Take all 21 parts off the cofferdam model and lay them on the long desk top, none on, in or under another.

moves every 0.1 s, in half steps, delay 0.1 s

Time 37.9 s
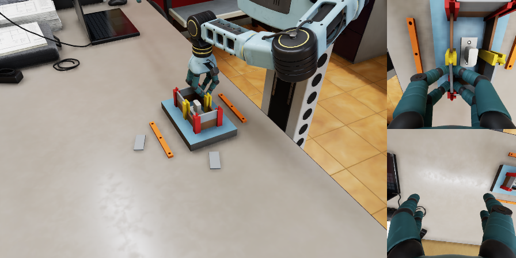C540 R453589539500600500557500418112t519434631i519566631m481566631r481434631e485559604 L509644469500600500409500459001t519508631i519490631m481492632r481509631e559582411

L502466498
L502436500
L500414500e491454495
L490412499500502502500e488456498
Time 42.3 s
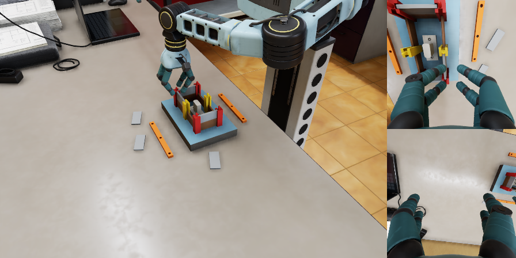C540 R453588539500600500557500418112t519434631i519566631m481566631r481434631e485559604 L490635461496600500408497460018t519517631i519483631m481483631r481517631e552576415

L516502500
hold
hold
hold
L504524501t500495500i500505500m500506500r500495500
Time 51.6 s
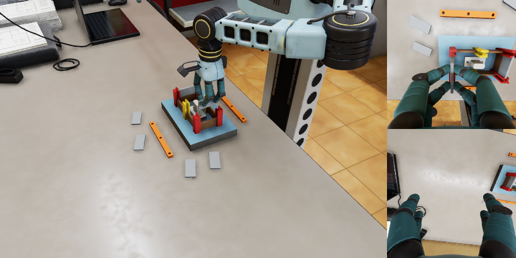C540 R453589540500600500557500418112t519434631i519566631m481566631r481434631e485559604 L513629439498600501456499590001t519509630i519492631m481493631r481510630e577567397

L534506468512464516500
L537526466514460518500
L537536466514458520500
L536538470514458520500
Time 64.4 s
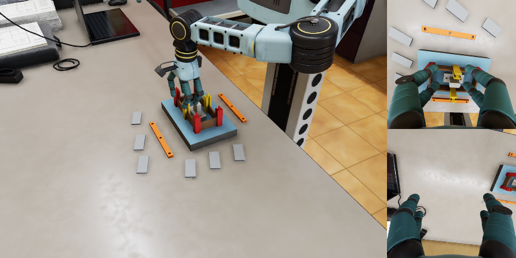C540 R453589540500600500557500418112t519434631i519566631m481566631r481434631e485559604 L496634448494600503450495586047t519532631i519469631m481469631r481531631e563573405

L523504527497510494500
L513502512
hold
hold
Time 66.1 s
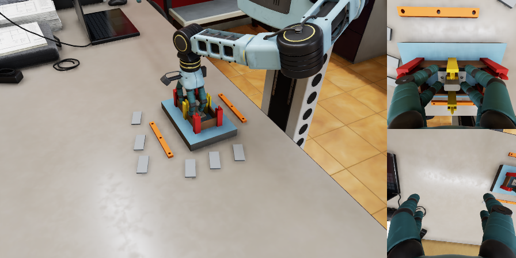C540 R453588539500600500557500418112t519434631i519566631m481566631r481434631e485559604 L500647455500600500459500591047t519532631i519469631m481475632r481524632e560578409

Lm500512499r500489500
Lm500513499r500488500
Lm500515497r500486498
Lm500514497
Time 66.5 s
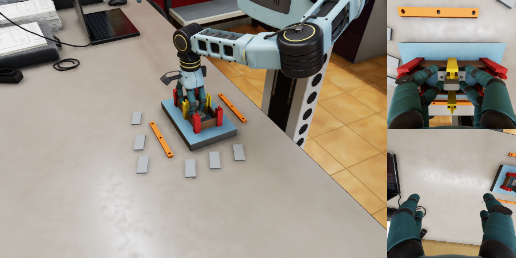C540 R453588540500600500557500418112t519434631i519566631m481566631r481434631e485559604 L500647455500600500459500591047t519532631i519469631m481479634r481522634e560578409

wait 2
L502488500
L502468498
L502434498
L504406499
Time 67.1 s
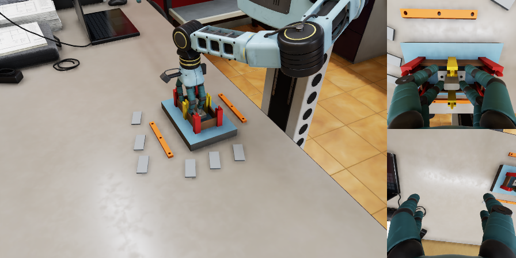C540 R453589539500600500557500418112t519434631i519566631m481566631r481434631e485559604 L500644455500600501459500591047t519532631i519469631m481479634r481522635e560577408

L504390501
L508392499
L530416490
L557446479
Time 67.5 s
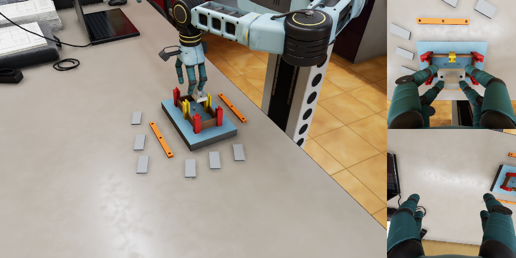C540 R453588540500600500557500418112t519434631i519566631m481566631r481434631e485559604 L501626454499600500459499591047t519532631i519469631m481479634r481522635e561570406

L587484467
L608512459
L618532457
L620542457
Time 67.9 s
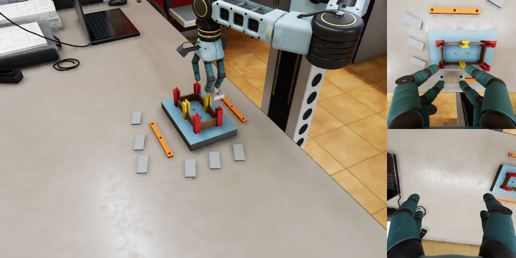C540 R453588539500600500557500418112t519434631i519566631m481566631r481434631e485559604 L516623449499600500459499591047t519532631i519469631m481479634r481522635e572568400

L616552458
L608564461
L593582468
L574596475e571522497
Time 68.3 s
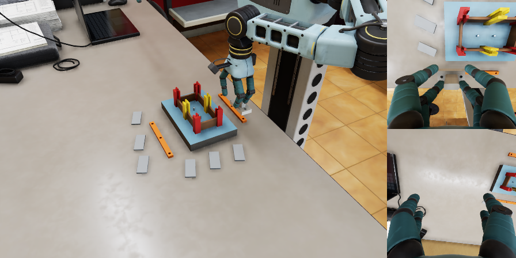C540 R454588539500600500557500418112t519434631i519566631m481566631r481434631e485559604 L535633442499600500459499591047t519532631i519469631m481479634r481522635e592571393

L550598484
L529590492
L515570496
L506550499
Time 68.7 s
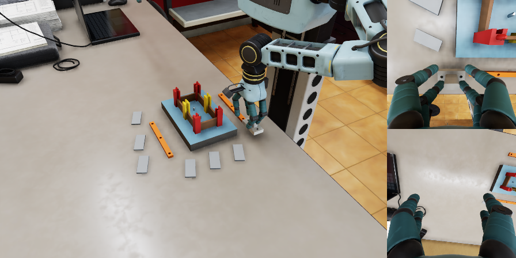C540 R454588539500600500557500418112t519434631i519566631m481566631r481434631e485559604 L543650439500600501459500591047t519532631i519469631m481479634r481522635e602575393

L504526501
hold
hold
hold
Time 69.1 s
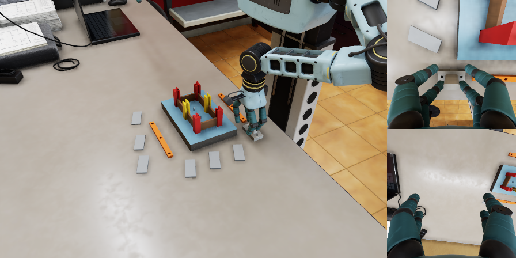C540 R454588539500600500557500418112t519434631i519566631m481566631r481434631e485559604 L543654439500600501459500591047t519532631i519469631m481479634r481522635e602578394

L502504500m500510498r500490498
L502506500m500504499r500496499
L502504500t500501500i500499500m500499500r500501500
L502498500t500504500i500496500m500497500r500503500
L502480500t500506500i500494500m500495499r500505499
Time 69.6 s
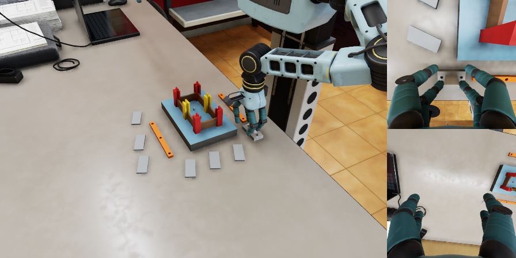C540 R454589539500600500557500418112t519434631i519566631m481566631r481434631e485559604 L543655439500600501459500591047t519532631i519468631m481478634r481523635e601578394

L502456500t500503500i500496500m500485497r500514497
L500426500t500498500i500501500m500489497r500511497
L494404501t500496500i500503500m500493498r500506497
L478396501m500500499r500500498
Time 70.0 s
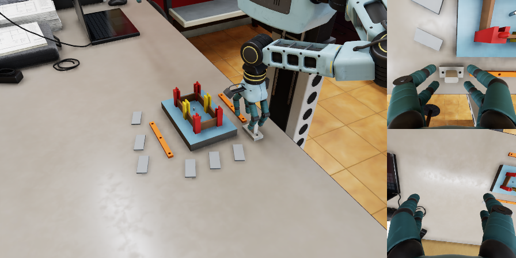C540 R454588539500600500557500418112t519434631i519566631m481566631r481434631e485559604 L543646439500600500459499591053t519535631i519465631m481466632r481534632e603576393

L455402502i500502500r500498499
L421432502e423474502
L395468503r500499500
L384500505
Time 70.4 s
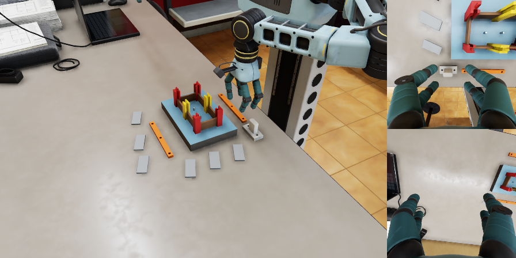C540 R454588539500600500557500418112t519434631i519566631m481566631r481434631e485559604 L534631439500600500459500591049t519532631i519467631m481467631r481533631e597570393

L393518504
L415524505
L439522502
L466514502
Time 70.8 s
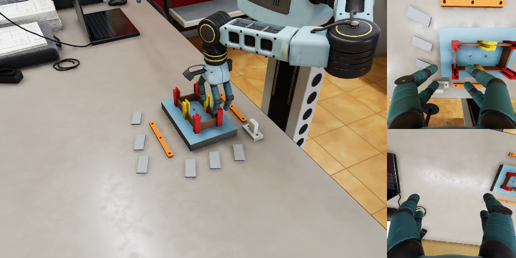C540 R453589539500600500557500418112t519434631i519566631m481566631r481434631e485559604 L516634440501600501459500591049t519532631i519467631m481467631r481533631e580571396

hold
hold
hold
hold
hold
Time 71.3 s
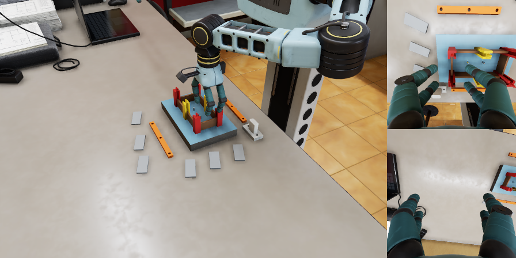C540 R453588539500600500557500418112t519434631i519566631m481566631r481434631e485559604 L513635440500600500459500591049t519532631i519467631m481467631r481533631e576572398

L502548498t500495500i500505500m500505500r500495500
L502590498
L504598499t500495500i500505500m500506500r500495500
L504572501t500495500i500505500m500506500r500495500
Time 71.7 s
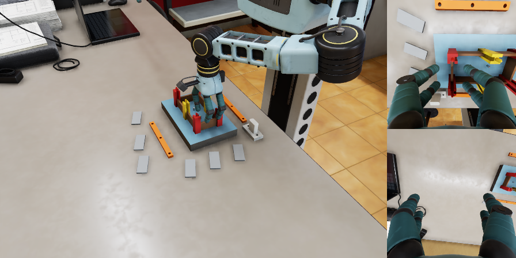C540 R453588540500600500557500418112t519434631i519566631m481566631r481434631e485559604 L513645439501600501459500591041t519528631i519471631m481471631r481529631e576575398

L504540501t500494500i500505500m500506500r500495500
Lt500494500i500505500m500506500r500495500
Lt500494500i500505500m500506500r500495500
Lt500494500i500505500m500506500r500495500
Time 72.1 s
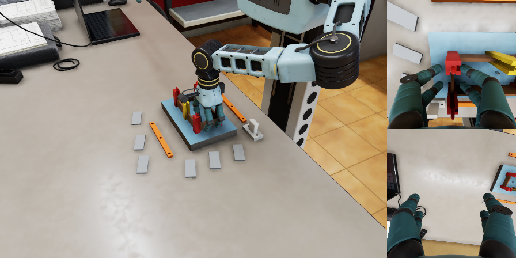C540 R453588539500600500557500418112t519434631i519566631m481566631r481434631e485559604 L513652440500600500459500591029t519522631i519476631m481477631r481524631e576579399

Lt500494500i500505500m500506500r500495500
Lt500494500i500505500m500506500r500495500
Lt500494500i500505500m500506500r500495500
Lt500494500i500505500m500506500r500495500
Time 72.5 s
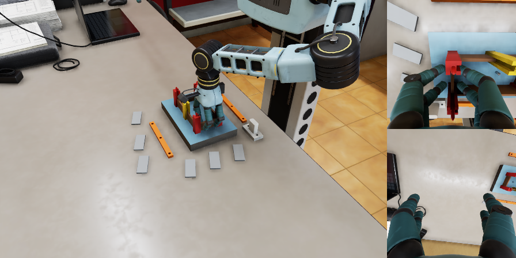C540 R453588539500600500557500418112t519434631i519566631m481566631r481434631e485559604 L513652439500600500459500591017t519515631i519482631m481484631r481518631e576579399

Lt500494500i500505500m500506500r500495500
Lt500494500i500505500m500506500r500495500
Lt500499500i500505500m500506500r500495500
Li500505500m500504499r500495500
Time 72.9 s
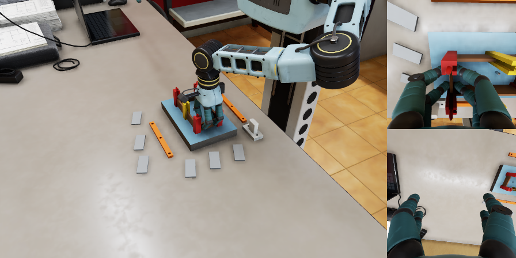C540 R453588539500600500557500418112t519434631i519566631m481566631r481434631e485559604 L513652440500600500459500591005t519509632i519487631m481490632r481513631e576579399

Li500505500m500501499r500495500
L502496500i500505500r500499500
L502484500t500494498i500505498m500508497r500494498
L502464500t500490496i500510495m500515494r500489495
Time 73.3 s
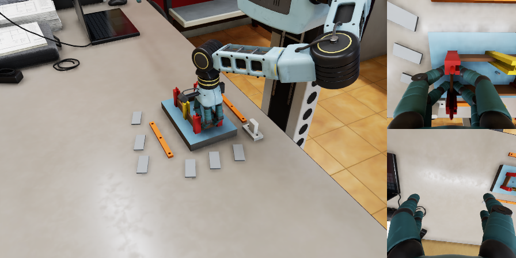C540 R453588539500600500557500418112t519434631i519566631m481566631r481434631e485559604 L513651440500600500459500591003t519510632i519491632m481490632r481510632e576579399

L502430498t500486494i500514492m500519491r500484492
L502400498t500488494i500515492
L502388500500498500500r500484492
L499394496500496502500
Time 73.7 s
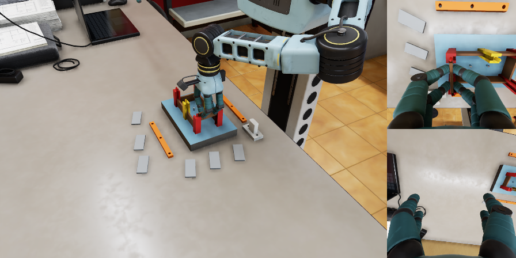C540 R453588539500600500557500418112t519434631i519566631m481566631r481434631e485559604 L513639439500600500459499591001t519508631i519491631m481493631r481510631e576575398

L486424480503488506500t500490495
L474458464507476511500
L466494453510468515500
L462516447512462518500
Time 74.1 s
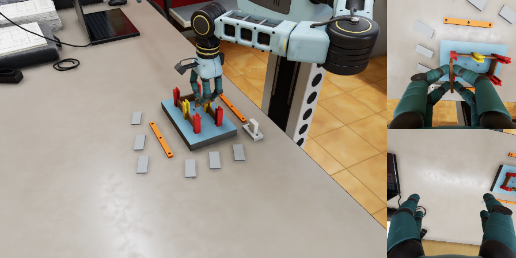C540 R453588540500600500557500418112t519434631i519566631m481566631r481434631e485559604 L509627436495600503450495587001t519508631i519491631m481493631r481509631e578570397

L462530447514460520500e527516493
L462536447513458522500e525518495
L464538449513460522500e525516495
L464540449511460522500
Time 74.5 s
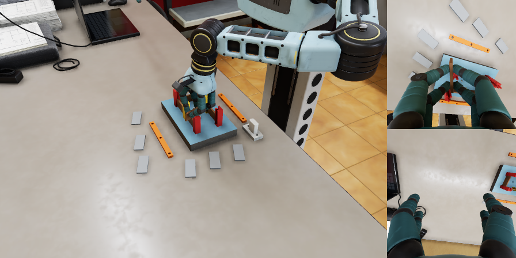C540 R453588539500600500557500418112t519434631i519566631m481566631r481434631e485559604 L502632427483598508432482571001t519508631i519491631m481493631r481509631e583572396

L464540451511460522500
L464540451511458522500
L464540451513458522500
L464540451513458522500
